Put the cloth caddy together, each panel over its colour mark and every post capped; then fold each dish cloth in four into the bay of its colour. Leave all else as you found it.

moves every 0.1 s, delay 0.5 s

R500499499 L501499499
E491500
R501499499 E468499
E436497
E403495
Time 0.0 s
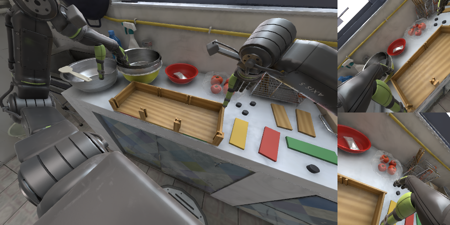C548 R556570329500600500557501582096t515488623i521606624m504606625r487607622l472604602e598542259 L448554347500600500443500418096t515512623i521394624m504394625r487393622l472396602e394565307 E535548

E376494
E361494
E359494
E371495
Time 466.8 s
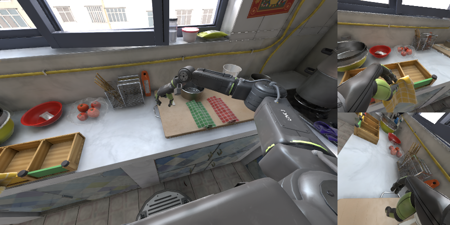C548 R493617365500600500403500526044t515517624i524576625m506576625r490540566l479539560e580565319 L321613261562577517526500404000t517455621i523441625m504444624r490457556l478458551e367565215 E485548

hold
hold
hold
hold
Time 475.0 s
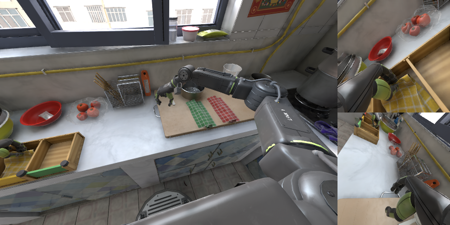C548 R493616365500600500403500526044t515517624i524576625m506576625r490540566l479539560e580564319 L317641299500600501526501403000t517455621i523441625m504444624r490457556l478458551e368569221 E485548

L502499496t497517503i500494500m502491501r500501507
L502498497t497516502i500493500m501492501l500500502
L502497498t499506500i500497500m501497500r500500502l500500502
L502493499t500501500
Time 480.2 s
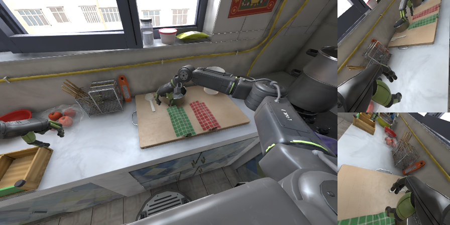C549 R492616364499600499403500526044t515517624i524576625m506576625r490540566l479539560e578564318 L379607302499600499457499410037t515479625i523427625m507427625r490460566l479461560e365558206 E485548

hold
hold
hold
hold
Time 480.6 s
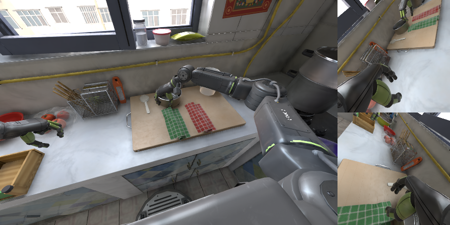C548 R492616364500600500403500526044t515517624i524576625m506576625r490540566l479539560e579564319 L379608302500600499457499410037t515479625i523427625m507427625r490460566l479461560e367558206 E485548

hold
R500499499 L505499500500501500500
R501500500500499500500t500501500 L513500502500503500500
R501502501500498500500t500506500i500498500m500498500r500500499l500500499 L523501505500505500500
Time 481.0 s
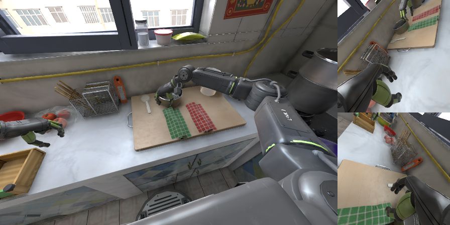C548 R493616365500600499403500526044t515517624i524576625m506576625r490540566l479539560e579564319 L380608302500600499457499410037t515479625i523427625m507427625r490460566l479461560e367558207 E485548

R501503501500497500500t500503500i500497500m500497500r500500499 L531502507500507500500t500499500
R500504501500497500500t500509499i500495500m500496500 L538504509500508500500t500492499i500503500m500503499r500500499l500500499
R500504501500497500500t500501500r500500501 L543505509500509500500t500497500m500503500r500499500l500500501
R500504501500496500500t500508499i500497500m500496500r500500499 L547504510501510500500t500491498i500504499m500505499r500500499l500500499
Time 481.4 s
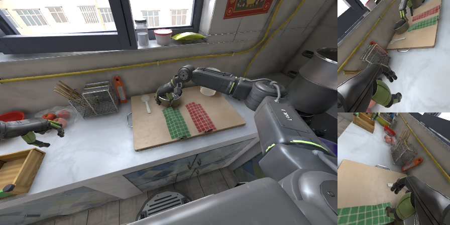C548 R493616365500600500403500526044t515517624i524576625m506576625r490540566l479539560e579564319 L381608303500600499456499410037t515479625i523427625m507427625r490460566l479461560e367559208 E485548

R499504502500496500500t500500501r500500501l501500501 L548503510501510500500t500499500i500504500m500503500r500500501l500500501
R499505502501496500500t500506499i500497499m500497499r500500499l501500500 L548504509500510500500t500495499r500500499l500500499
R500505502501496500500t499499501i500497501m500498501r500500501 L547504508500511500500t501486496i499507498m499506498r500500498l500500498e505508532
R500504501500496500500t500506499i500497500m500497500r500500499 L546503509500511500500t500498500i500501500m500502500r499500500l501500500
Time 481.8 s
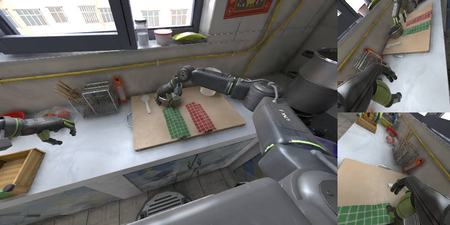C548 R492618365500600499402500521033t515525624i524571625m506572625r490540566l478539559e578566319 L397610307500600499445499417030t515474624i523430625m507429625r490460566l479461559e367561215 E485548

R499504501500496500500t500499501m500497501r500500501 L544503509501510500500t501492498i500505499m500505499r500500498l500500499
R500504501500496500500t500504499i500497499m500497499r500500499 L544504508501510500500t499505502i501498501m500499501r500500501l500500501
R500504501500497500500t501510497i499494499m500495498r500500497l500500498 L545503508500510499500t501490498i500505499m500505499r500500499l500500499
R500505502500497500500t500502500i500500501m500499500r500500501l500500501 L545505508500510499500t500502501i500500501m500500501r500500502l500500501
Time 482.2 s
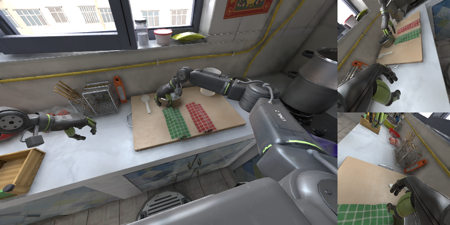C548 R491620366501600500401501516026t515528624i524569625m506569624r490540566l479539559e575567320 L414612311500600499434499425022t515470623i523433625m506432625r490460565l479461559e368566227 E485548

R500506503500497500500t501507498i500498499m500496499r500500499l500500499 L545508508501509500500t501492498i499505499m500505499r500499498l500500499e516508534
R500506503500497501500t500497501i501500500m500500501r500500502l500500501 L545510507501508500500t499505502i500498501m500499501r500500501l500500501
R500506503501497501500t501509498i499494499m500495499r500501498l500500498 L544510508500507500500t500494499i500503499m500504499r500500499l501500499
R501507503501497500500t499496502i500499501m500499501r500500501l500500501 L543512509500506500500t499507502i501500501m500500501r500500502l501500501
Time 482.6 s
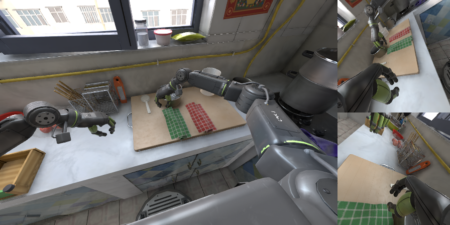C548 R491623367501600500400501510017t515533623i523564624m506564624r490540565l479539559e573569320 L436614315500600500422500438012t516464622i524437624m506436624r490460565l479461558e372570241 E485548

R502508503t499498502i500498501m500498501 L543514510501506500500t500498500i500502500m500502500r500499500
R502509503500498500500t499497501i500501500 L544514510501506500500t499505502i500501501m500501501r500500501
R502508504500498500500t501510497i499495498m500495498r500500498l500500499 L543514509500506500500t500495498i499502499m500503499
R501508503500498500500t500503499i500498499m500498499r499500500l501500500 L542513509500506499500t502484494i499508497m500508497r500500498l500500498
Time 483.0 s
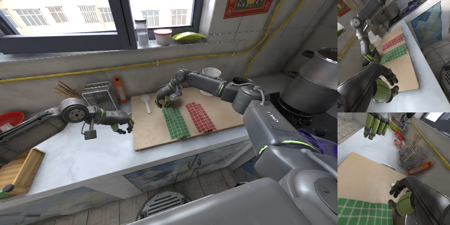C548 R491625369500600500400500506013t516535622i524563624m506562624r490540565l479539559e570571320 L453618319500600500415500447007t516461623i523439625m506439624r490460565l478461558e380574256 E485548

R500508503500498500500t501510497i500495499m500495498r500500498l500500498 L542513509501506499500t500498500i500501500m500501500r500500501l500500501e532506525
R500507503500498500500t499497502i501500501m500499501r500500502l500500501 L543515509501506500500t501493498i500504499m500503499r500500499l500500499e535507524
R500507503500498500500i501500501 L542515508501506500500t499505503i501500501m500501502r500500502l500500501e537509521
R500507502500498500500i501499502 L539514506500506500500i501501501r500500501
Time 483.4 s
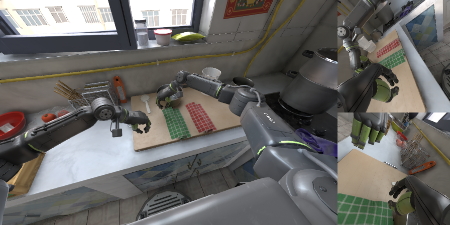C548 R491629371500600500400500502010t515535624i523561625m506560625r490540566l479539559e568573320 L471624324499600500411499455007t515463624i523441625m506441625r490460565l479461559e392579269 E485548

R500505502501498500500t500505498i499498499m500497499r500500499l501500500 L533511506501505500500t499503502i500501501m500502501
R500503501t500503500i500497500m500496500r500500499 L524508504501503500500t500499501i500503500m500504500
R499502500t500502501i500495500r500501500 L514504502501502499500i500504500
Ri500498501m500497501r500500501 L505500500i500504500
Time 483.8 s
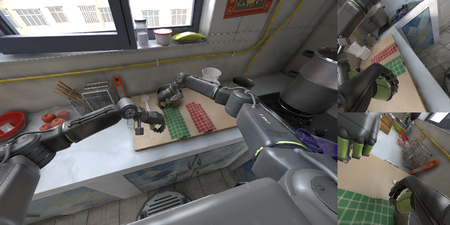C548 R491634373500600499400500499003t515539623i524558625m506556625r490540566l478539559e564575320 L492632328500600500407500464000t516455622i523444624m506445624r490460565l479461559e407583279 E485548

Rt500502500i500496500m500499500 L501499499t501487495i498506498m499506497r500500499l500500499
Rt501513495i498493497m499493497r500500499l500500499 L499499499500500500500t503474488i497511495m499512493r500500497l501500497
Rt503526488i497487494m499487493r500500497l500500497 Lt504466481i496515492m498516490
Rt505533482i496484492m498484491 Lt504468483r500500497l501499497
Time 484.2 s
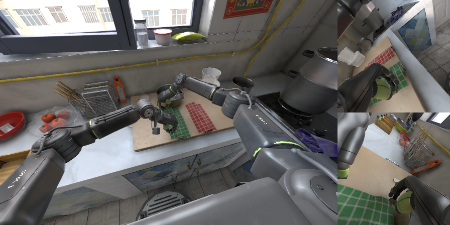C549 R491636374500600500400500497000t515542623i524555625m506553625r490540565l479539559e562576320 L502636331499600500405499469000t515458624i524446625m506448625r490460566l479461559e417585283 E485548

R500501498t505531483r500500497l501500497 L500501499m496515492r500500497l501500498
R500505497m498486492r500500497l501501498 L499504499t504470483r500500497l500500498
R500508496r500500497l501501498 L499508499m498514491r500500497l500500498
R500509496i499483492r500500497l500500498 L499509499i497516492m498514491r500500497l500500498
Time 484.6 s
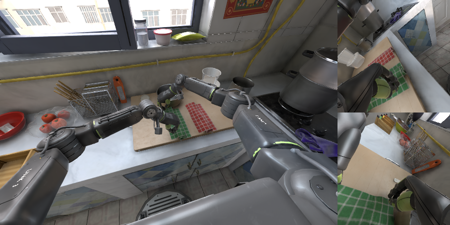C548 R491636374500600500400500497000t515543624i523551625m506551625r490540566l479539559e562576320 L503636331500600500405500470000t516455623i524449625m508450624r490460564l479461557e418585283 E485548

R500509497r500500497l500500498 L500509499l500499498
R500509497l500500498 L499509499r500499498l500499498
R500508497r500501498l500501498 L499507499i500518492
R500505498t504528484 L499505499r499499499l500499499
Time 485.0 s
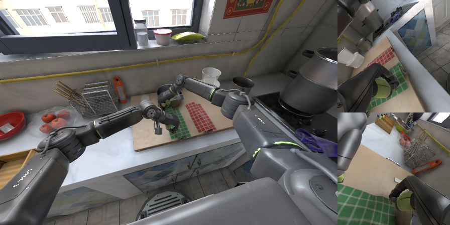C548 R491639373500600500400500497000t514545623i520552625m506549624r490540561l479540555e562578320 L503638331500600500405500470000t515453623i523448625m506451624r490460560l479460554e418586283 E485548

R499503499r499501499 L500503499r499499499l500499499
R498502499r499501499l500501499 L500503499
R499502498 L499502499r500499499
R499502498r500501499 L499502499r500499499
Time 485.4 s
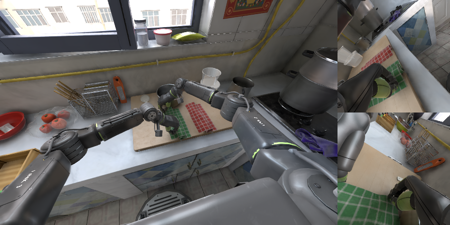C548 R491643372500600500400500497000t515547622i524551625m506549624r491540558l479540553e562580319 L503642331500600500405500470000t515454623i519446625m506451624r491459558l479459552e418589282 E485548

Rr500501499 Lr500498499
Rr500502499
hold
hold
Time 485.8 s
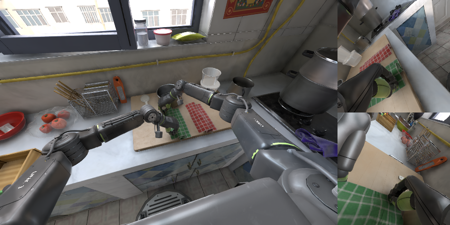C548 R491644373500600500400500497000t515547622i524551625m506549624r490541557l478541551e561581319 L503644331500600500405500470000t515453623i520447625m506451624r490458557l478458551e419589282 E485548

R498502498 L497502498
R496502497 L495502497
R493502495 L491502496
R489502494e493498502 L488502495
R487502493 L485502494
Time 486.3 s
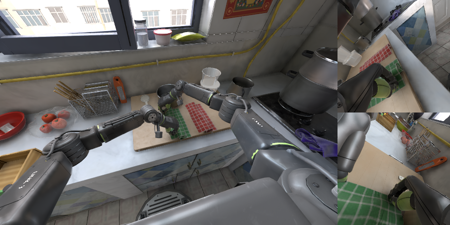C548 R491644373500600500400500497000t515547622i523551625m506549624r490543556l478542551e561581319 L503644332500600500405500470000t515453623i520447625m506451624r490457556l478458551e419590282 E485548

R486502493 L485502493
R486502492 L484502494
R486501492 L485502494
R486501493 L484502493
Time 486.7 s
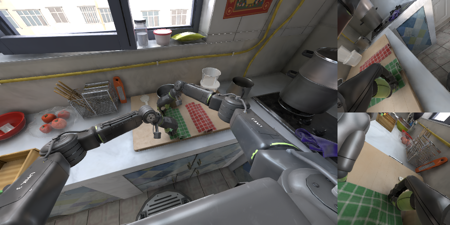C548 R488644372500600500400500497000t515547622i523550625m506549624r490543556l478542551e559581319 L500644331500600500405500470000t515453623i520447625m506451624r490457556l478458551e416590281 E485548

R486501494 L484501493
R486501493 L484501493e487497494
R485501493500499499500 L485501493
R486501493 L485501493
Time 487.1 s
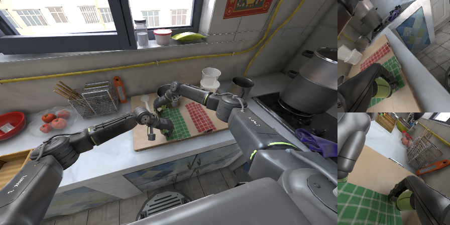C548 R482644369500600500400500497000t515547622i523550625m506549624r490543556l478542551e557580320 L494644328501600500405501470000t515453623i520447625m506451624r490457556l478458551e411590278 E485548

R487501493 L485501493
R487501493500500500500 L484501494
R486501493 L485501493
R486502493 L485502493
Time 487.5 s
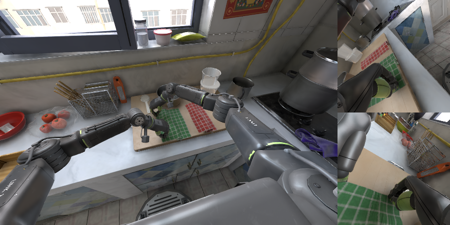C548 R476644367500600500400500496000t515547622i523550625m506549624r490543556l478542551e554581320 L488644326500600500405500470000t515453623i520447625m506451624r490457556l478458551e406589275 E485548

R486501493 L486502493
R487501493 L485502494
R486501493 L485502494
R486501494 L485502493
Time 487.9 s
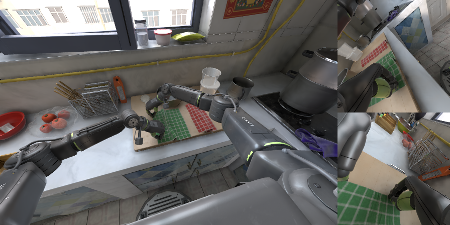C548 R472644365500600500400500497000t515547622i523550625m506549624r490543556l478542551e550581320 L483644324500600500405500470000t515453623i520447625m506451624r490457556l478458551e401589272 E485548

R485501495e486498499 L485503493
R485501495e486497499 L485502494
R486501494 L485502494
R486501495 L485503495
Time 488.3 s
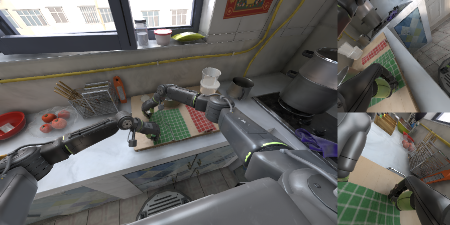C548 R466644363500600500400500496000t515547622i523550625m506549624r490543556l478542551e546581320 L477644322501600500405501470000t515453623i520447625m506451624r490457556l478458551e397588269 E485548

R487501495 L484503495
R487501495 L484503495
R487500494 L484503495
R487501494 L486502494
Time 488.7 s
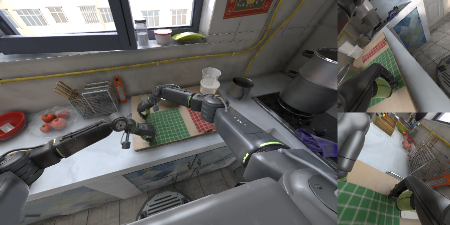C548 R460644361500600500400500497000t515547622i523550625m506549624r490543556l478542551e541580320 L472644320501600501405501470000t515453623i520447625m506451624r490457556l478458551e393588265 E485548

R488501495 L487502494
R491501496 L490502495
R494501497 L493502497
L496502498e498497499
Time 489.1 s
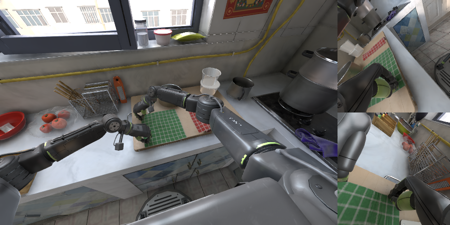C548 R453644359500600500400500496000t515547622i523550625m506549624r490543556l478542551e536580319 L465644319501600501405501470000t515453623i520447625m506451624r490457556l478458551e389587261 E485548

hold
hold
hold
R501500499 L499500499
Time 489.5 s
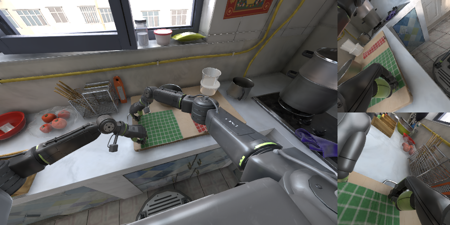C548 R450644358500600500400500497000t515547622i523550625m506549624r490543556l478542551e532580318 L462644317501600500405501470000t515453623i520447625m506451624r490457556l478458551e387586259 E485548

R501498499 L500498499
R502494499 L500495499
R503491500i496485493 L502492499
R509491502500498500500t503519490i497490495m499492494r500499502l500499501 L508492500t503479489i500513494m499509494r500501502l500501501
R515492504500497501500t501502498i499499498m500501499r500499504l501498505 L516493502t501497498i501506498m500499499r500502505l501502506
R521494508500495501500t501485502i501512501m501514501r500496507l501497506 L523495504500501500500t500514501i503490500m501487501r500504507l501502505
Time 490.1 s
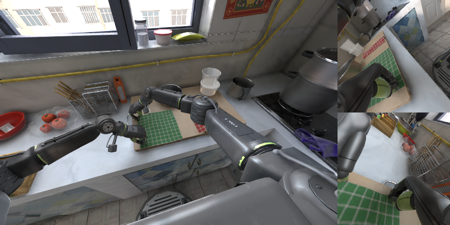C548 R450644358500600500400500497000t515547622i523550625m506549624r490543556l478542551e532580318 L461644317500600500405500470000t515453623i520447625m506451624r490457556l478458551e386586259 E485548

R526496510500494501500t501487502i501506500m502509502r500498507l500499506 L528496505500501499500t500511501i502495500m501492501r500502507
R528497511500493501500t500480502i501512500m501515501r500499505l500500504 L529496506501501499500t500519501i501489500m501485501l500500502
R528497511500493500500t500492501i500505500m501506501r500501503 L528496506501501499500t500508501i501495500m500494501r500499503
R528497510500494500500t500486500i500514500m501513500r500500502l500500502 L528497505t500514500i500486500m500486500l500500502
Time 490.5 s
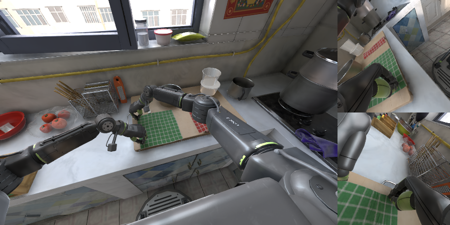C548 R452642359501600500400501495000t514548622i523552625m504549623r490543557l478541551e536579319 L463642317500600500405500470000t515453623i521447625m505451624r490457557l478459551e388585260 E485548

R528497510500494501500t500495500i500505500m500505500 L528498504500501500500t500505500i500494500m500495500r500500501l500500502
R527498510500494501500t500487500i500512500m500512500e502495502 L526498504500501500500t500513500i500487500m500487500e518500517
R522498508500495500500 L522498504501501499500
R514499505500496500500 L514500503t500507500m500493500
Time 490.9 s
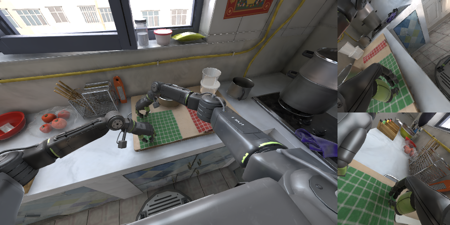C548 R462640364499600500401499485017t515531624i524562625m506563625r490540565l479539558e540579319 L474640320501600501404501471016t515469624i523438625m506437625r490460565l479461557e394587267 E485548

R506502501 L507502501l501500501
R501504499i500501500 L502504499
R500505498 L500505498
R500505498 L500506498
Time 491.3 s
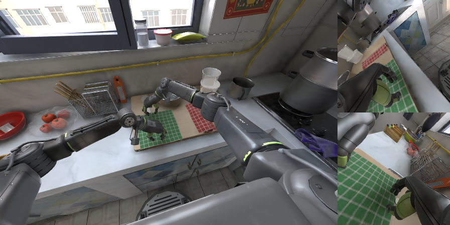C548 R473640368498600500403498477040t515520624i524574625m506574625r490540566l478539560e543578320 L486640322502600500404502473040t515481624i524426625m506425625r490460566l478461559e402587273 E485548

R501505498 L500506499
R500504498 L501505499
R500504498 L500504499
R500503498 L500502499
